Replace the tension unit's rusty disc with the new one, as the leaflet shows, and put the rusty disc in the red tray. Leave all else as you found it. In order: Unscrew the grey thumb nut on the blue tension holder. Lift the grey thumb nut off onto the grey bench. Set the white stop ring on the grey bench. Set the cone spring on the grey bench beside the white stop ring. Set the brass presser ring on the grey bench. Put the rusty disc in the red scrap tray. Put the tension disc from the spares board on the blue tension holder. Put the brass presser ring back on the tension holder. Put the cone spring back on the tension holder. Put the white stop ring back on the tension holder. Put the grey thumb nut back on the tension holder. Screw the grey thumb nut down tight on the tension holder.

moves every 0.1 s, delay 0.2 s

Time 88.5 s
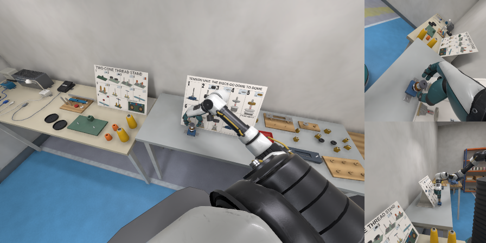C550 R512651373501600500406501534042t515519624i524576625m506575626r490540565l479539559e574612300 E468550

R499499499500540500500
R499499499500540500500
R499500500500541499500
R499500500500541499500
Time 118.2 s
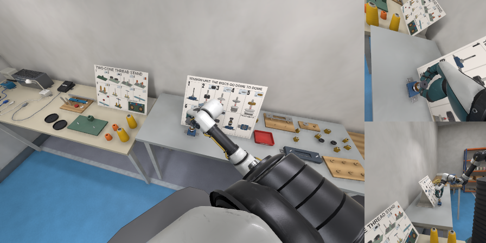C550 R512651373501600500448501585017t514531624i524562626m505563625r489543556l478542551e564624287 E468550

R500498500500482500500
R500497499500482500500
R500497500500482500500
R500498500500481500500
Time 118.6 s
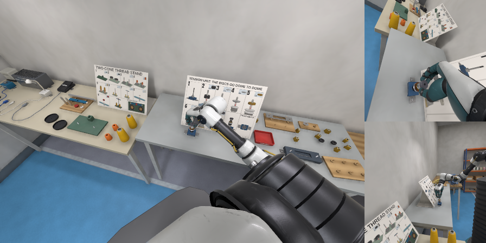C550 R512651373501600500428501569017t514531624i524562626m505563625r489543556l478542551e571619291 E468550

R500498500500482501500
R500498500500482501500
R500498500500482500500t502516495i498489496m501492497
R500498500500481500500t502518494i497488496m501491497
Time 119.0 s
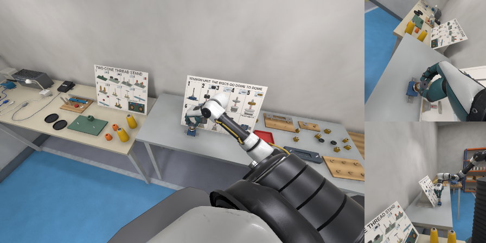C550 R512651373500600500413500549017t514531624i524561625m505563625r489543556l478542551e575614296 E468550

R500498500500481500500t502516495i498489496m501492497
R500497500500482500500t502519494i497488496m500491496
R499497500500482500500i498487495m500490496
R499497500500482500500t502519493
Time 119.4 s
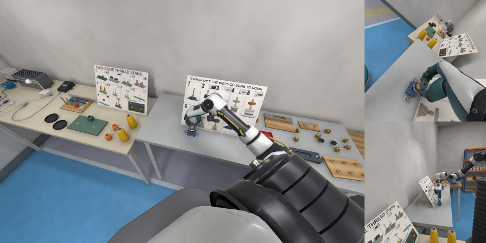C550 R512651373500600500403500525017t514530624i524562626m506563625r489543556l478542551e575612300 E468550

R500497500500481500500
R500497499500482500500
R499497499500482500500
R499497499500482500500
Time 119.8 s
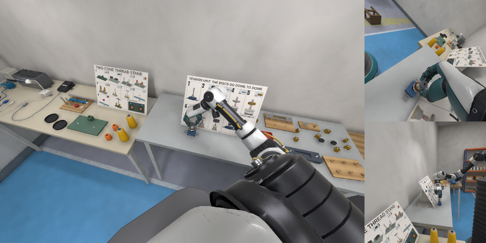C550 R512651374500600500400500500017t515531624i525561625m507563625r489543556l478542551e570611305 E468550

R499497500500485499500
R500497499500489499500
R500497499500494500500
hold
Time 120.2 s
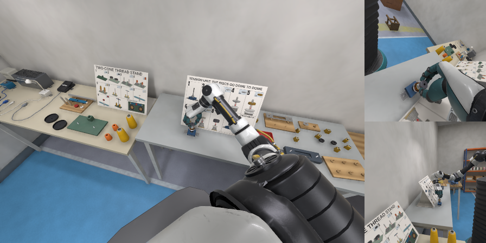C550 R512651374500600500403500477017t515530624i525561625m507563625r489543556l478542551e564612309 E468550

Rt503520494
Rt503518494i497489496m499492496
Rt503520494i497488496m499491496
Rt501510497i498494498m500495498
Rt499500500i500499500m501500500
Rt500498500i500502500m501502500
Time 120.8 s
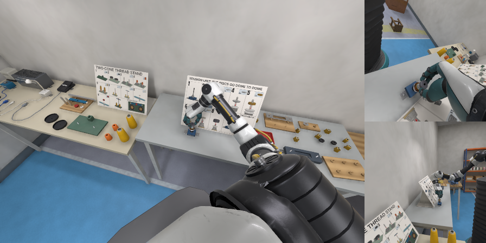C550 R512651374500600500403500474017t515530624i525562625m506563625r489543556l478542551e563612310 E468550

Rt500496500i500504500m500504500
Rt500490500i500511500m500510500r500499502l500499501
Rt500489500i500514499m500512499r501496504l501498505
Rt500493500i499509500m500508500r500499504l500499503
Ri499503500m500502500r500498504l501498505
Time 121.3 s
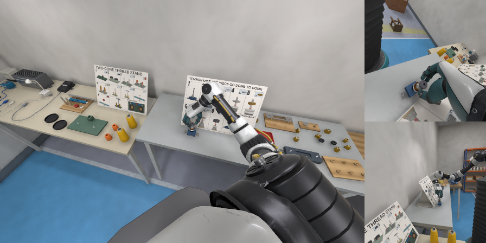C550 R512650374500600500403500474032t514523624i525570626m507571626r490543557l478542551e563612310 E468550

Rr500500506l500500503
hold
R499498499500504500500l500500502
R499498499500511500500r500500502
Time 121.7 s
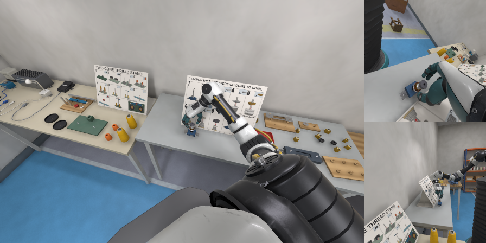C550 R512650374500600500403500474042t514518624i524576626m507575625r490540563l478540557e563612310 E468550

R500498499501522500500
R500499499501532499500l501500501
R500499498500537500500
R499498498500540500500l501499501
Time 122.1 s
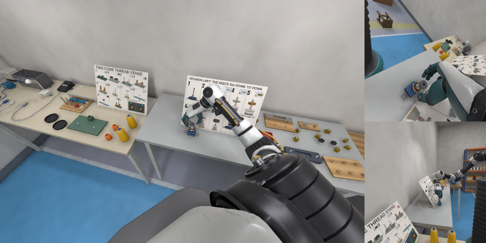C550 R512650374501600500400501495042t514518624i524576626m507575625r490540566l478540559e567612307 E468550

R499498499500540500500
R498499499501541500500
R498500500501540500500
R499499499501540500500
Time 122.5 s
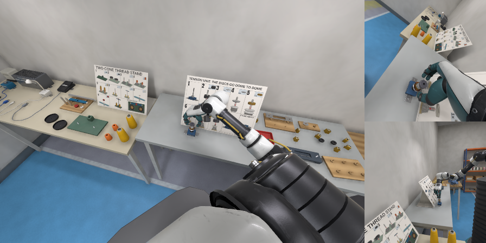C550 R512650374501600500412501547042t514518624i524576626m507575625r490540566l479539560e575612298 E468550

R499499500500540500500
R499499499500541500500
R498500500500541499500
R498499499500540499500
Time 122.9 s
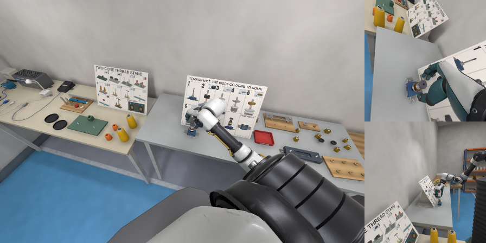C550 R512650374500600500450500586042t514518624i524576626m507575625r490540566l479539560e568622289 E468550

R498500499499540499500
R499500499499540499500
R499500499500541499500
R499499499500541499500
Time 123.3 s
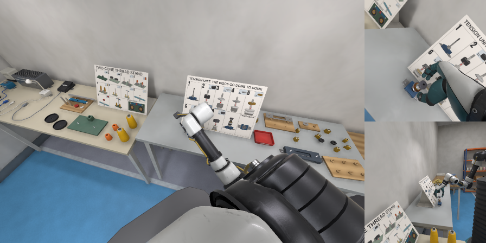C550 R512650373499600500502500600042t514518624i524576626m507575625r490540566l479539560e547632283 E468550

R498499499499540499500
R498499499499540499500
R499499499499540499500
R499499499499541500500
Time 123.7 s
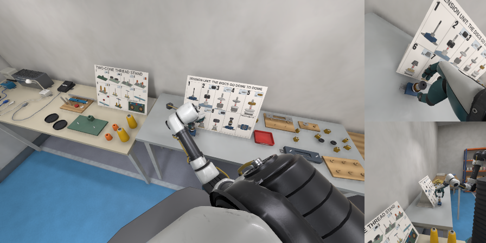C550 R512650373499600500555500584042t514518624i524576626m507575625r490540566l479539560e528633283 E468550

R498499499499536500500
R498499499500529500500
R498499498500519499500
R498500498
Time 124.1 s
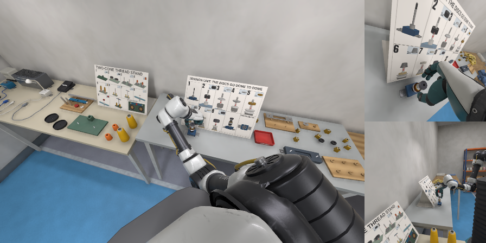C550 R512651373499600500589501545042t514518624i524576626m507575625r490540566l479539560e517630290 E468550

hold
R499499498
hold
Rt501505500i500494500m499495500
hold
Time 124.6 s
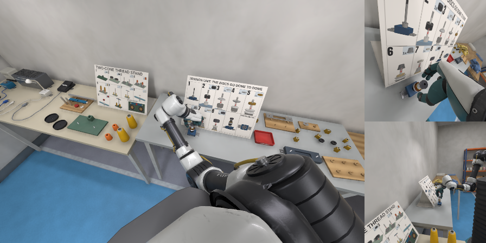C550 R511651373500600500594500534042t514518624i524576626m507575625r490540566l479539560e514628293 E468550

Ri500494500m500495500
Rt500504500i500494500m500495500
Ri500494500m500495500
Rt500503500i500494500m500495500
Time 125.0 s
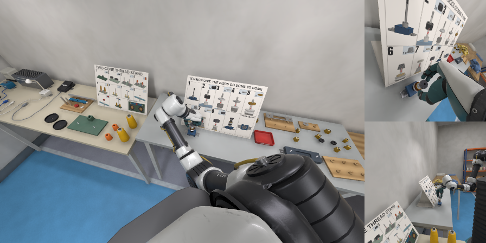C550 R511651373500600500594500535032t515523624i524569626m506570625r490540566l479539560e514628293 E468550

Rt500504500i500494500m500495500
Rt500504500i499499500m500497500
Rt500504500m500500499
Rt500504500m500501499
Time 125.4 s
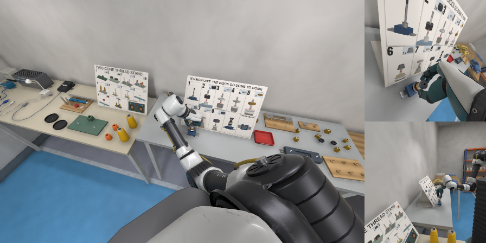C550 R511651373500600500594500535022t515527624i524564626m506565626r490540566l479539560e514628293 E468550

Rt500503499i500495499m500496499
Rt501510497i499490497m500491497r500500498l500501498
Rt501516495i498487496m500488496r500500497l500500497
Rt501518494i498487496m499489496
Rt501519494m499489496r500500497l501500497
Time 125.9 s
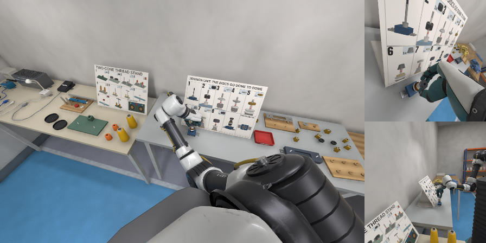C550 R511651373500600500594500535019t515530624i524563626m506564625r490540566l479539559e514628293 E468550

Rr500500497
Rm500490496l501501498
Rr500500497l500500498
hold
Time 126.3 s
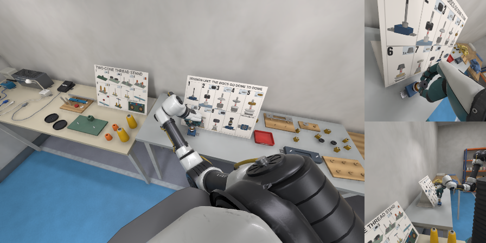C550 R511651373500600500594500534017t515531624i524562626m506563625r490540561l479540555e513628293 E468550

Rr500501497l500500498
R499498499500497500500
R499498499500493500500
R499498499500487500500r500501498l500501499
R499498499500483500500
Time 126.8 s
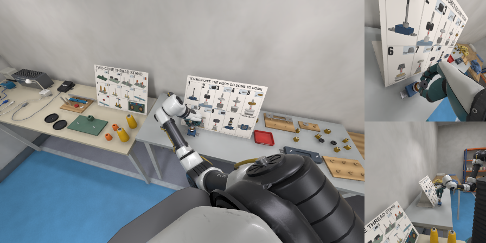C550 R511651373500600500593500537017t515531624i524562626m506563625r490541558l479540552e514628293 E468550

R499497499500482501500
R499498498500482501500r499501499l500501499
R499498499500482500500
R499497499500481500500
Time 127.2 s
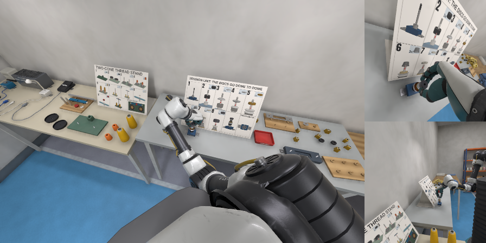C550 R511651373500600499583501556017t515531624i524562626m506563625r490542557l479541552e516630289 E468550

R499497499501481500500
R499498499501481500500
R500498498500481500500
R500497498500482500500
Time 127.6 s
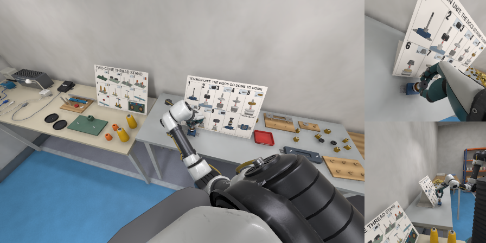C550 R511651373500600500566500575017t515530624i524562626m506563625r490542556l478542551e521632285 E468550

R500498499500482500500
R499498499500482500500
R499498499500482500500
R499498499500482500500
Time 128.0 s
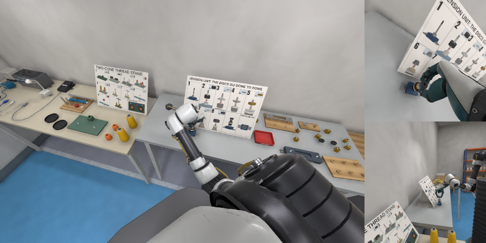C550 R511651373500600499545500589017t515530624i524562626m506563625r490542556l478542551e527633283 E468550

R499498498500481500500
R499498498500481500500
R500497498500482501500
R500497499500482501500t503519493r500501500
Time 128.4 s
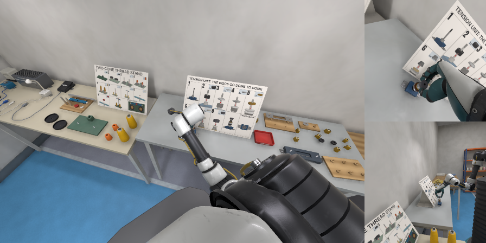C550 R511651373501600499521500598017t515531624i524562626m506563625r490542556l478542551e534634282 E468550

R500498499500482500500
R499498498500482500500
R499498499500481500500
R499497499500481500500
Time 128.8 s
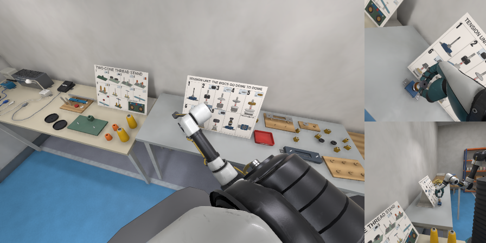C550 R512651373501600499496501600017t516530624i524562626m506563625r490543556l478542551e544632282 E468550

R499497499500482500500
R499498499500482501500
R499497498500482501500
R499497498500482500500
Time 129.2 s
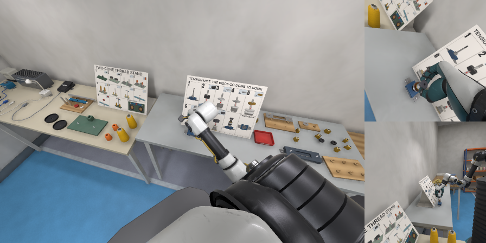C550 R512651373501600500471501596017t516530624i524562626m506563625r490543556l478542551e554629284 E468550

R499497499500482500500
R499497499500481500500
R500497499500481500500
R500497499500482500500
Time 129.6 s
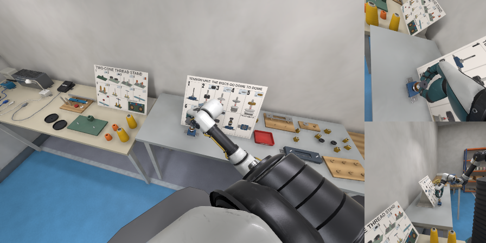C550 R512651373501600500448501585017t516531624i524562626m506563625r490543556l478542551e564624287 E468550

R500497499500482500500i497487496m500491497
R500497499500482500500
R499497499500482500500
R499497499500482500500
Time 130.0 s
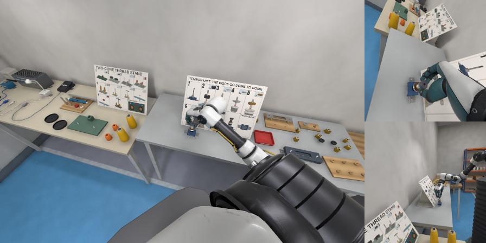C550 R512651373501600500428501569017t516531624i524562626m506563625r490543556l478542551e572618291 E468550

R500497500500481500500
R500497500500481500500
R500497499500482500500
R500498499500482500500t500519494i498487495
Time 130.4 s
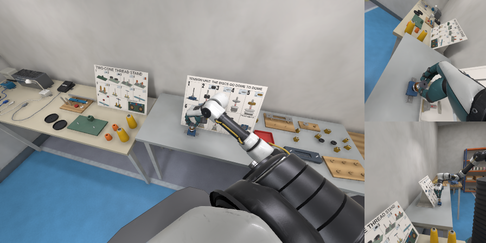C550 R512651373501600500412501548017t516530624i524562626m506562626r490543556l478542551e575614296 E468550

R500498499500482500500
R499497499500482500500
R499497499500482500500
R499497499500481500500
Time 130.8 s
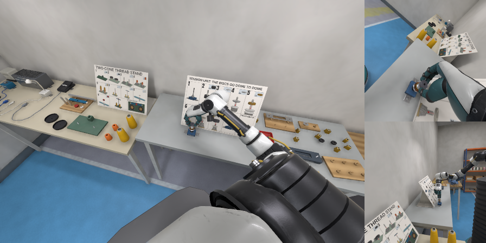C550 R512651373500600501403500525017t515530624i524562626m506562626r490543556l478542551e575611300 E468550

R500497500500481500500
R500497500500482500500
R500497500500482499500
R499497499500482499500
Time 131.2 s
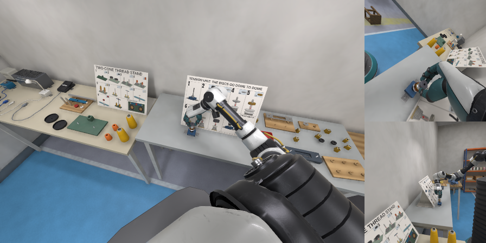C550 R512651374500600501400500500017t515530624i524562626m506562626r490543556l478542551e570611304 E468550

R500497499500485500500
R500497499500489500500
R500497499500494500500
hold
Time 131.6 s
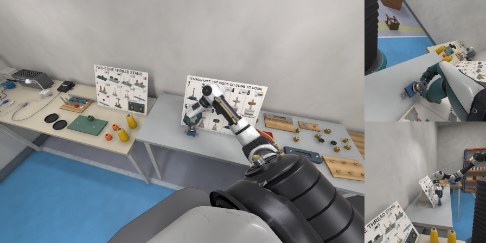C550 R512651374500600501403500478017t515530624i524562626m506562626r490543556l478542551e565612308 E468550

hold
hold
R499497500500500499500
R499496500
hold
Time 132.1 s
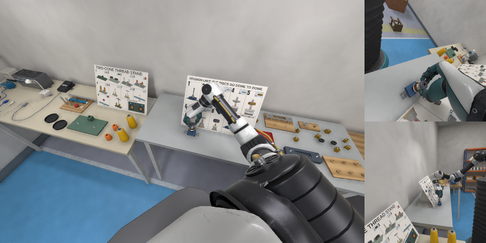C550 R512651374500600501403500474017t515530624i524562626m506562626r490543556l478542551e563612310 E468550

R500495499
hold
hold
Rt501514496i498491497m500493497
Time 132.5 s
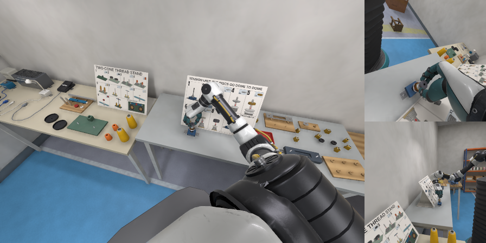C550 R512650374501600501403501474017t515530624i524562626m506563626r490543556l478542551e563612310 E468550

Rt500505499i499497499m500498499
Rt500499500i500501500m500501500
Rt500497500i500503500m500503500
Rt500495500i500504500m500505500
Rt500487500i500513499m500513499r500498503l500499504
Rt500491500i499511499m500510499r500497504l500499503
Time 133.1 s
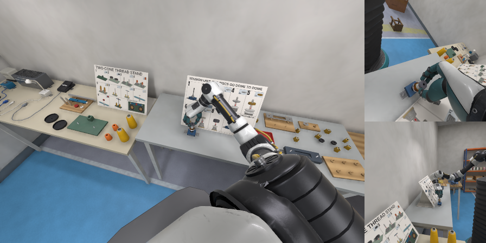C550 R512650374501600501403501474021t515528624i525564626m506565626r490543556l478542551e563612310 E468550

Ri499507500r500498507l501498506
Rl500500503
R499499499r500500504l500500503
R499499499500501500500l500500502
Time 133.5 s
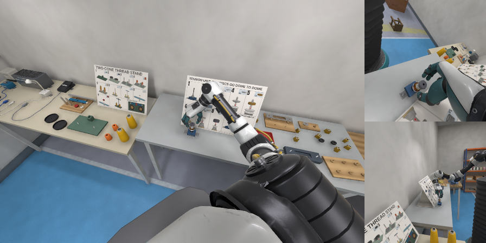C550 R512650374501600501403501474042t515518624i524576625m506576625r490540561l478540555e563612310 E468550

R499498499500508500500r500500502
R500498499500516500500r500500502
R500498499500527500500l501500501
R500499499500535500500
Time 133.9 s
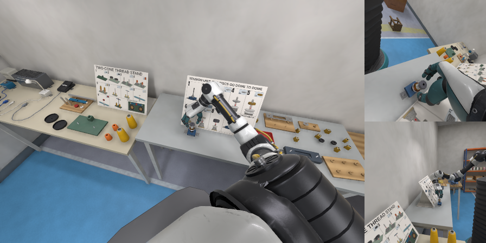C550 R512650374501600500403501478043t515518624i524576626m506576625r490540565l478540558e564612309 E468550

R500499499501539500500
R499498498501540501500l500499501
R498498498501541501500
R498499499500541500500
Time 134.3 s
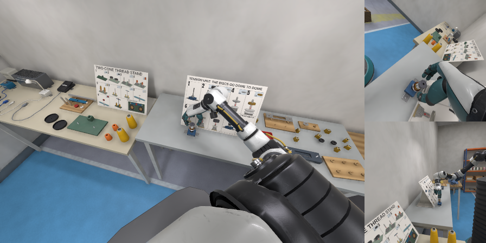C550 R512650374501600500402501521043t515518624i524576626m506576625r490540566l479540559e573611302 E468550

R498499499500540500500
R498499499500540500500
R499499499500540500500
R499500499500540499500
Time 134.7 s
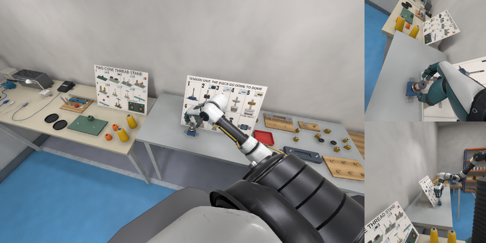C550 R512650374500600500428500570043t515518624i524576626m506576625r490540566l479539560e573617293 E468550

R499499500500541499500
R499499500500541499500
R499500500500540499500
R498501499499540499500
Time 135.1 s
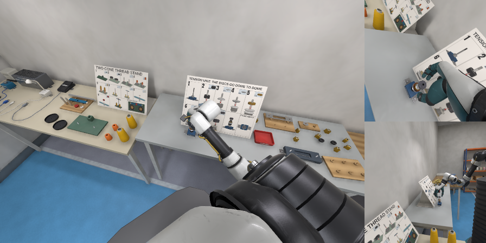C550 R512650373500600500475500597043t515518624i524576626m506576625r490540566l479539560e555629285 E468550

R498500499499541499500
R498499499499541499500
R498499499499540499500
R498499499499541499500
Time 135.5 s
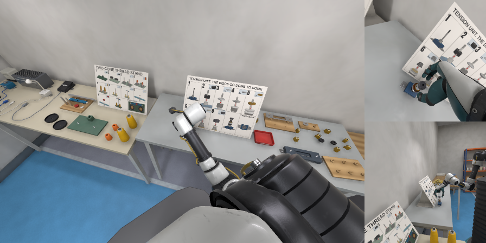C550 R512650373499600500530500595043t515518624i524576626m506576625r490540566l479539560e534634282 E468550

R499499499499541499500
R499499499499539500500
R499498499500533500500
R499498499500524500500
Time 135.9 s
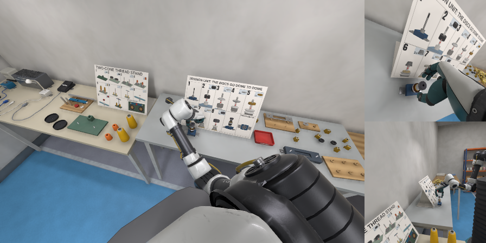C550 R512650373500600500576500565043t515518624i524576626m506576625r490540566l479539560e519631288 E468550

R498500498500513499500
R497502498499505500500
hold
hold
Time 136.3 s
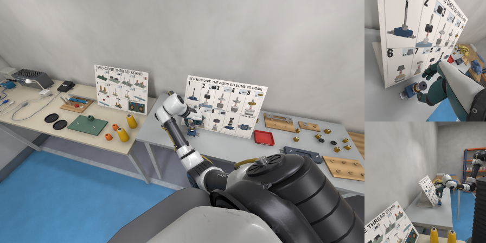C550 R511650373500600500594500535043t515518624i524576626m506576625r490540566l479539560e514628293 E468550

hold
Rt500505500i500494500m501496500
hold
Ri500494499m500496500
Rt500504500i500494499m500496500
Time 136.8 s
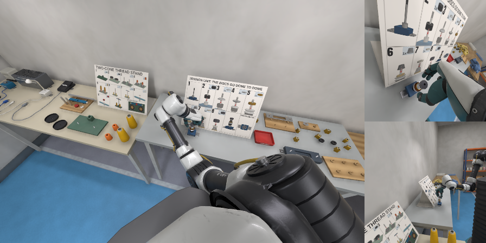C550 R511651373500600499594501534041t515519624i524574626m506575625r490540566l479539560e514628294 E468550

Ri500495500m500496500
Rt500504500m500496500
Rt500504500i500496500m500496500
Rt500504500i500495500m500496500
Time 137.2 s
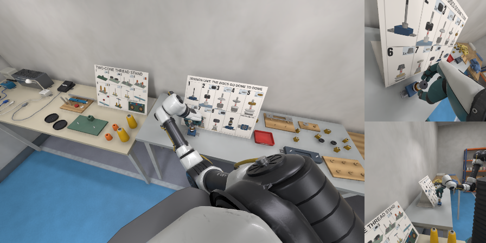C550 R511651373500600499594501534029t515524624i524566625m506569625r490540566l479539560e514628294 E468550

Rt500504500i500497500m500496500
Rt500504500i500501500m500496500
Rt500501500i500498500m499500500
Rt500508497i499494498m500497498r500500499l500501499
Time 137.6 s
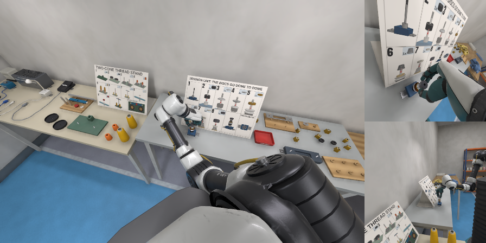C550 R511651373500600499594501534021t515528624i524563626m506565625r490540566l479539560e514628294 E468550

Rt501515495i499489497m500493497r500500497l501500497
Rt501514496i499491497
Ri498491497r500500497l501501497
Rt501514496r500500497l501500497
Rm499493497l501500498
Rt501515495i499490497m499492497r500500497l500500498
